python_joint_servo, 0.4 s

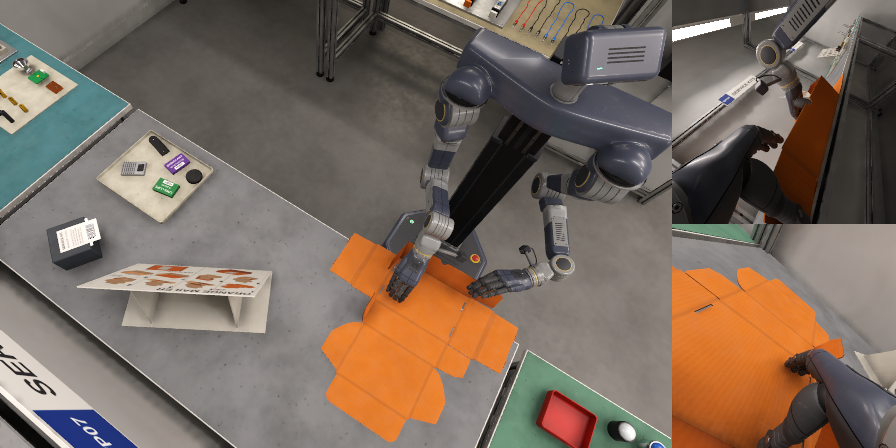R joints -45 12 23 104 -17 -78 18, 471 -67 15, 3 0 -100, 100 2 3, 96, tips 15 -13 123, 21 106 124, 4 106 125, -13 107 122, -28 105 102. L joints 16 -25 8 115 83 -64 -109, 386 137 55, 69 -28 -67, -33 71 -63, 96, tips 16 12 123, 21 -106 124, 4 -106 126, -13 -107 122, -28 -104 102. Torso joints 600. Base. Camera 925 -118 1183, -39 -19 -90, -55 84 5
right.servo_j([-0.788, 0.204, 0.404, 1.821, -0.300, -1.367, 0.312])
right.gripper.move(0.096)
right.move_thumb(0.015, -0.013, 0.123)
right.move_index(0.021, 0.106, 0.124)
right.move_middle(0.004, 0.106, 0.125)
right.move_ring(-0.013, 0.107, 0.122)
right.move_little(-0.028, 0.105, 0.102)
left.servo_j([0.272, -0.440, 0.141, 2.011, 1.450, -1.120, -1.897])
left.gripper.move(0.096)
left.move_thumb(0.016, 0.012, 0.123)
left.move_index(0.021, -0.106, 0.124)
left.move_middle(0.004, -0.106, 0.126)
left.move_ring(-0.013, -0.107, 0.122)
left.move_little(-0.028, -0.104, 0.102)
torso.move(0.600)
base.move(0.000, 0.000, 0.000)

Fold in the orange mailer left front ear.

right.servo_j([-0.781, 0.212, 0.409, 1.801, -0.287, -1.378, 0.299])
right.move_thumb(0.015, -0.012, 0.123)
right.move_index(0.021, 0.106, 0.125)
right.move_middle(0.005, 0.107, 0.126)
right.move_ring(-0.012, 0.107, 0.122)
right.move_little(-0.028, 0.104, 0.102)
left.servo_j([0.186, -0.123, 0.126, 1.958, 1.168, -1.230, -1.500])
left.move_thumb(0.015, 0.012, 0.123)
left.move_middle(0.004, -0.105, 0.126)
